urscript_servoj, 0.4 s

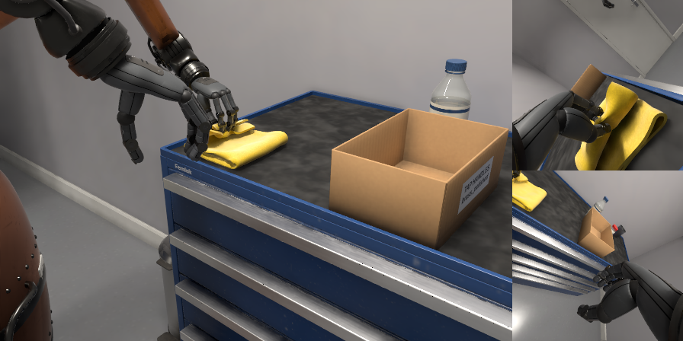R joints -67 17 -59 130 -7 8 -2, 428 -102 1082, 0 0 -100, 97 26 0, 45, tips 13 10 104, 17 68 105, 4 68 105, -10 69 102. L joints 18 47 -38 91 79 75 -144, 484 362 937, 24 -28 -93, -60 71 -37, 8, tips 13 -29 104, 19 -49 107, 3 -50 106, -12 -47 104. Torso joints 153. Camera 502 -615 1293, 5 90 -43, 100 -6 -2
servoj([-1.1627, 0.2880, -1.0258, 2.2682, -0.1177, 0.1357, -0.0319]) # right
rq_move(111) # right
set_thumb([0.013, 0.010, 0.104]) # right
set_index([0.017, 0.068, 0.105]) # right
set_middle([0.004, 0.068, 0.105]) # right
set_ring([-0.010, 0.069, 0.102]) # right
servoj([0.3108, 0.8247, -0.6611, 1.5860, 1.3733, 1.3004, -2.5196]) # left
rq_move(230) # left
set_thumb([0.013, -0.029, 0.104]) # left
set_index([0.019, -0.049, 0.107]) # left
set_middle([0.003, -0.050, 0.106]) # left
set_ring([-0.012, -0.047, 0.104]) # left
set_torso([0.153])

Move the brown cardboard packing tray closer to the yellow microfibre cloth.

servoj([-1.1636, 0.2876, -1.0262, 2.2687, -0.1176, 0.1357, -0.0315]) # right
rq_move(112) # right
rq_move(93) # left
set_thumb([0.013, -0.007, 0.105]) # left
set_index([0.017, -0.071, 0.106]) # left
set_middle([0.004, -0.071, 0.105]) # left
set_ring([-0.011, -0.071, 0.102]) # left
